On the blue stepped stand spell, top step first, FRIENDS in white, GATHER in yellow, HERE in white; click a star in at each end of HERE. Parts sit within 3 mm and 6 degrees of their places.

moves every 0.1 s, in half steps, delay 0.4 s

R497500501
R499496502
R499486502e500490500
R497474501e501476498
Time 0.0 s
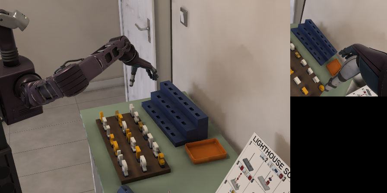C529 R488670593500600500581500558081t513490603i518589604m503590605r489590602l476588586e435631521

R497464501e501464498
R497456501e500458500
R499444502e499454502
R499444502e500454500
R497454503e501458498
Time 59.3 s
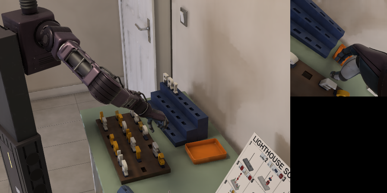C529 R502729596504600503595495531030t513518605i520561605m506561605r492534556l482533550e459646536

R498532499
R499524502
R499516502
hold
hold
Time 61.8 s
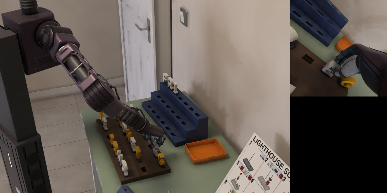C529 R499743587505600502595495532011t513526605i520550606m506549606r492534556l482533550e453653536

R499498502i498489496m499489495r500500498l501500498
R499494502t502521492r500500498
R500488500r500500498l501500498
R497478501
R497466501i499488495r500500498l500500498
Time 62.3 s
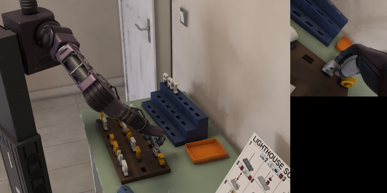C529 R499743587505600502595495532008t513528604i520549605m505549605r492534553l482533548e453653536

R497452501
R499442502
R499434502t502522491r500501498l500501499
R502436507
R504444520
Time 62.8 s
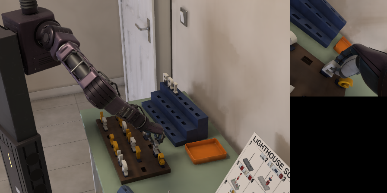C529 R499738587505600502595495532008t513528604i519549605m505549605r492534551l483533546e455649535

R507454538
R512470556500498500500i497490496r500501499l500501499
R517480572
R522484584500498500500
R525486592
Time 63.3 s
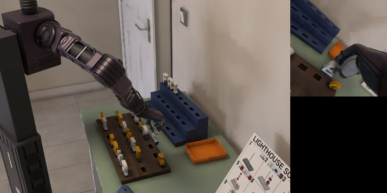C529 R499724588505600502595495532008t512528604i521548605m505549605r492535548l482534544e463630536

R529488595500496500500
R530490598
R528490597501496498500
R524488596
R526488596501496498500e526546584
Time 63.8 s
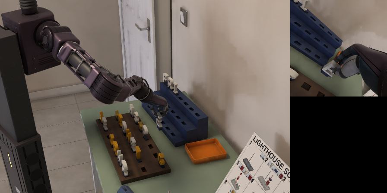C529 R505717607505600502594495532008t512528604i519549605m505548605r492536548l482535543e460650539

R527488594
R528488597500498500500
R526486596500498500500
R524486591
R525488581501498498500
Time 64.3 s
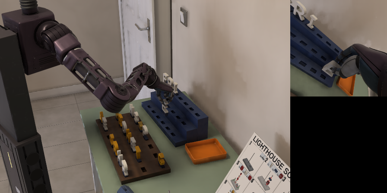C529 R511715629505600502593495535008t512528604i519549605m505548605r492536548l482535543e465668559

R531490567
R538492552
R540496538
R540500527
R533504517
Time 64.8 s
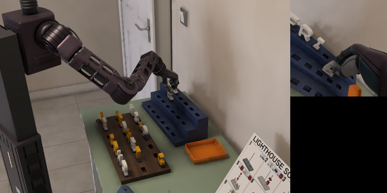C529 R520712656504600502593495537008t512528604i519549605m505548605r492536548l482535543e470674583

R524508512
R513510506
R503510503
R499506502
hold
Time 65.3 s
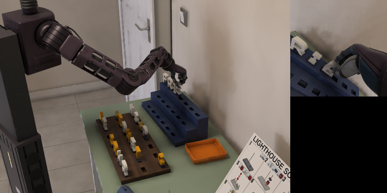C529 R530711665504600502593495538008t512528604i519549605m505548605r492536548l482535543e473671596

hold
hold
hold
R496498499
R494498498t501522491r499501499
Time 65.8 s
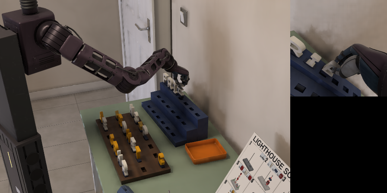C529 R532714666505600502592495538008t512528604i519549605m505548605r492536548l482535543e473671599

hold
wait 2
R497500501500498500500
R497502501500496500500
R496506501500494500500
R496508501
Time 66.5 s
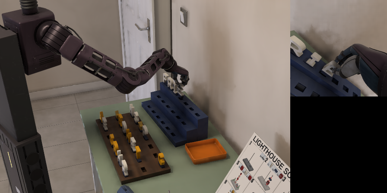C529 R532714666505600502593495538008t512528604i519548605m505549605r491536547l482535543e473671598

R497510501
R497510503
R497510501
R496510501
R496508499
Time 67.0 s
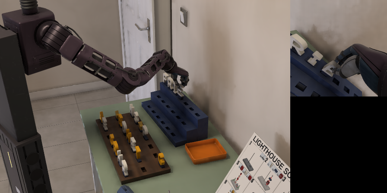C529 R532715666505600502591495540008t512528604i519548605m505549605r491536547l482535543e473672598

R498506499
R498506499
hold
hold
R498500499t502519493i499491496m500490495
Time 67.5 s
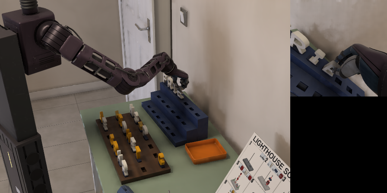C529 R531718666505600502591495540008t512528604i519548605m505549605r491536547l482535543e472673599

Rt501508498i500496499m500496498
Rt500499500i500501500m500501500
Rt500497500i500503500m500503500
Rt499496500i500505500m500505500
Rt500490500i500511500m500512500r500498502l500499501
Rt500492500m500510500r500499503l500498505
Rt501495500m500506500r500498506
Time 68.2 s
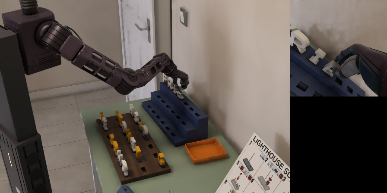C529 R532719666505600502591495540010t512527605i520549605m505549605r491536547l482535543e472673599

Ri500502500r500500504l500499503
Rl500500501
Rr500500502l501500501
hold
Rl501500501
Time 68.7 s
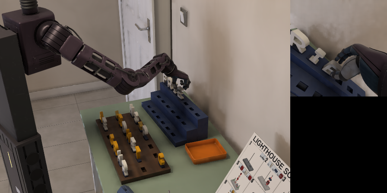C529 R532719666505600502591495540030t512518605i520560605m505561605r491535550l482533547e472673599

Rr500500502l500500502
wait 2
R497488501
R497476501
R494466500e509486490
R489462501
R478468503502500501500
R465480504
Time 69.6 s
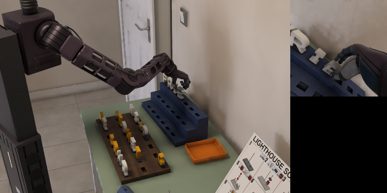C529 R532718666505600502591495540030t512518605i520561605m505561605r491534555l482533550e472673599

R451496503504502501500
R438510503506502502500
R427522504505502504500
R418530506505504504500
R412532508508504502500
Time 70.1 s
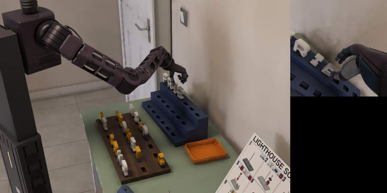C529 R528711667505600503591495540030t512518605i520561605m505561605r491534555l482533550e473671596

R409532509510504503500
R410532507509504505500
R410534507509504505500e461532484
R410534507510504503500
R412534508510504503500
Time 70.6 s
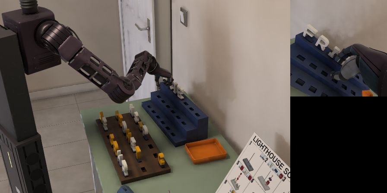C529 R511715668503600508593494538030t512518605i520561605m505561605r491534555l482533550e465679591

R416536507507504504500
R425538504505502504500
R439544502506502502500
R453548502
R472550504502500501500
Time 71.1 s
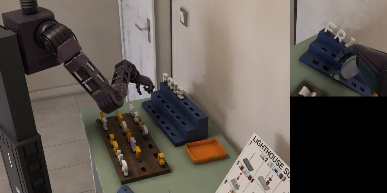C529 R486725670500598517594494533030t512518605i520561605m505561605r491534555l482533550e454688587

R487552502
R495548503e492504504
R497540501
R500530500
R498522499
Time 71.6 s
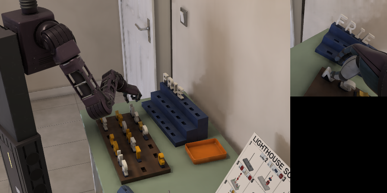C529 R472737671499598521595494531030t512518605i520561605m505561605r491534555l482533550e443694586

R497514501
hold
hold
hold
hold
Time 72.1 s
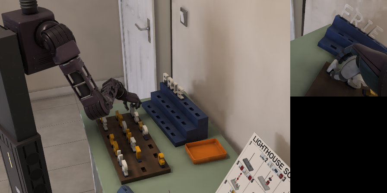C529 R471746671498598521595495532030t512518605i520561605m505561605r491534555l482533550e441695587

hold
hold
R499500502
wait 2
Rt500504500i500497500m501496500
Rt500505500i500495500m501495500
Rt500505500i500495500m500495500
Rt500505500i500495500m500494500
Rt500504500i500495500m500494500
Rt500504500i500495500m500494500
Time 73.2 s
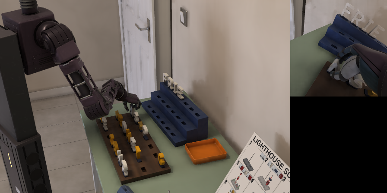C529 R471747671499598521595495532029t512518605i520560605m505560605r491534555l482533550e441695588

Rt500504500i500495500m500494500
Rt500505500i500495500m500494500
Rt500500499i500495500m500499500
Rt500504498i500498499m500497498
Rt501513496i499495498m499494497r500500498l500500499
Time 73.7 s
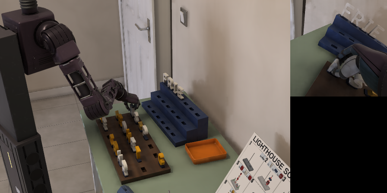C529 R471747671499598521595495532014t513525605i520552605m506551606r491534555l482533550e441695588

Rt502522492i498493496m499490494l501500498
Rt503524491i498490496m499489494r500500498
Rr500500498l501500498
R499496502r500500498l500500498
R499490502r500500498
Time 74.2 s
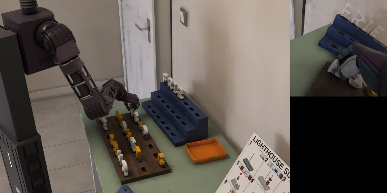C529 R471747671499598521595495532010t513526604i520549605m506548606r491534555l482533550e441695588

R500480500r500500498l500500498
R498470499
R497458501r500500498l500501498
R499444502
R501436503e522490497
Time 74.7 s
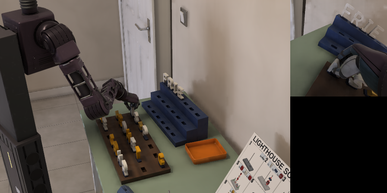C529 R471746671498598521595495532008t513528604i520549605m506548605r491534552l482533547e441695588

R504432501t502522491m499489495r500501498l500501498
R513438498
R528448492500498500500
R547462485
R562474478500498500500r500501499l500501499
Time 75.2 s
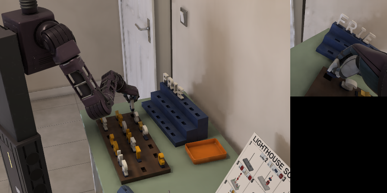C529 R471734671499598522595494532008t513528604i520549605m506548605r491534550l482534545e444694586

R572480470500498500500
R582482467500496500500
R586484466e546460468
R589484465500496500500
R589484465
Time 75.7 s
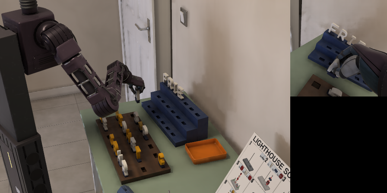C529 R481722668498598522594494533008t513528604i520549605m506548606r492535548l482535543e452689584

R591482466500498500500
R590480468500498500500
R584484468
R576488478501498498500
R571490489
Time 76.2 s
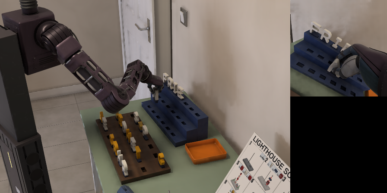C529 R503718659497598522593495536008t513528604i520549605m506548606r492536547l482535542e462680576

R560492502498498499500
R551496512
R541502515
R532508512501500498500
R518510508
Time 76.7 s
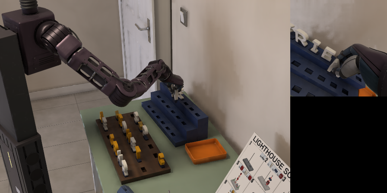C529 R525715652497598522593495537008t513528604i520549605m506548606r492536547l482535542e470672576

R510510503
R502508501
hold
R497500501
hold
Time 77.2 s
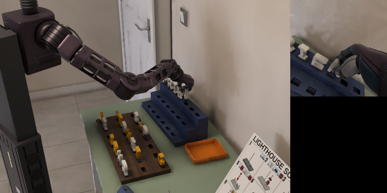C529 R536716655496598521592495538008t513528604i520549605m506548606r492536547l482535542e473670584

hold
R499502497501498498500
R499506496501498496500
R499510496501498496500
R499510497
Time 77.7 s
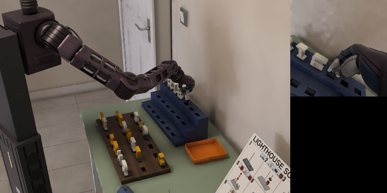C529 R536717655497598521592495538008t513528604i520549605m506548606r492536547l482535542e473671585

R497510501
R497510501
R497510501
R498510499
R498510499
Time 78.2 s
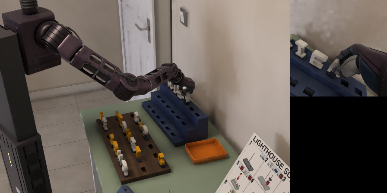C529 R537720654498598522592493539008t513528604i520549605m506548606r492536547l482535542e472671585

R497510501
R497508503
hold
R498498499
hold
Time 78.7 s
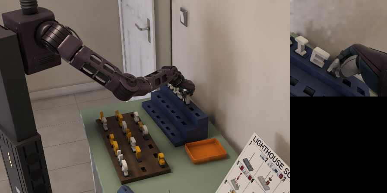C529 R537723654498598522592493539008t513528604i520549605m506548606r492536547l482535542e472672585

hold
hold
hold
hold
Rt501516495i498492497m499491496
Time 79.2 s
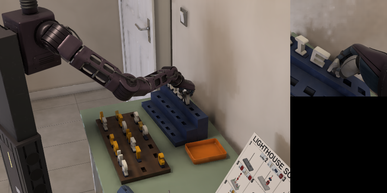C529 R537723654498598522592493539008t513528604i520549605m506548606r492536547l482535542e472672586

Rt500506499i499497499m500497499
Rt500499500i500501500m500501500
Rt500497500i501503500m500503500
Rt500495500i500505500m500505500
Rt500490500i500512500m500513499r500500501l500499503
Rt500492500i500509500m500510499r500498505l500499502
Rt500496500r500499504l501498505
